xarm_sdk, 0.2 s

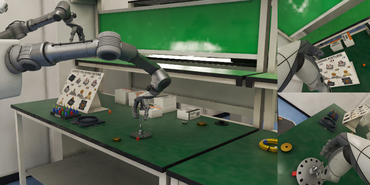R 443 -620 106, -10 3 -99, 26 97 0, 40, tips 14 23 134, 26 79 135, 6 79 136, -11 43 72. L 674 -29 478, 0 0 -100, -100 0 0, 104, tips 9 10 133, 25 -112 135, 6 -113 135, -11 -113 131. Base. Camera -944 -1372 515, 86 47 -18, 48 -88 0
right.set_servo_cartesian([443.0, -620.3, 106.3, 179.9, -6.1, 164.8])
right.set_gripper_position(329)
right.move_thumb(14.0, 22.7, 134.2)
right.move_index(25.5, 78.8, 135.2)
right.move_middle(6.5, 79.4, 135.8)
right.move_ring(-10.7, 43.2, 71.7)
left.set_servo_cartesian([673.8, -28.6, 478.5, 179.9, 0.1, -89.9])
left.set_gripper_position(850)
left.move_thumb(8.8, 9.9, 133.1)
left.move_index(24.9, -112.5, 134.8)
left.move_middle(6.5, -112.5, 135.3)
left.move_ring(-11.4, -113.1, 131.3)
base.move(0.0, 0.0, 0.0)

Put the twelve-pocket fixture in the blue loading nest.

right.set_servo_cartesian([442.7, -621.1, 71.7, 180.0, -5.9, 164.8])
right.move_thumb(14.3, 22.1, 133.6)
right.move_index(25.5, 78.9, 135.2)
right.move_ring(-10.8, 43.2, 71.8)
left.set_servo_cartesian([674.0, -28.9, 478.3, 179.9, 0.1, -89.9])
